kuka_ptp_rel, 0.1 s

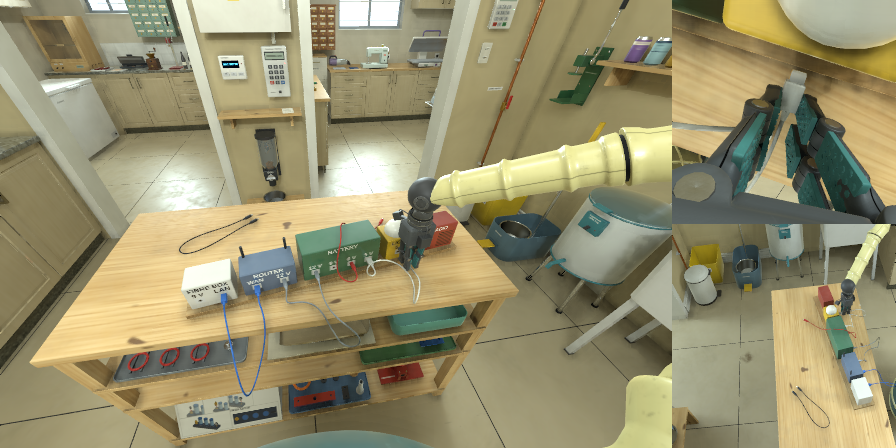R joints 131 51 34 119 -77 -60 41, 643 -305 62, 2 0 -100, 18 -98 0, 16. Torso joints 630. Base. Camera 136 -13 630, 78 -11 -62, -14 -99 0

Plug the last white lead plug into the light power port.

PTP_REL {A1 -0.05, A2 -0.05, A3 0.00, A4 -0.07, A5 0.05, A6 0.02, A7 -0.05}
GRIP(0.2)
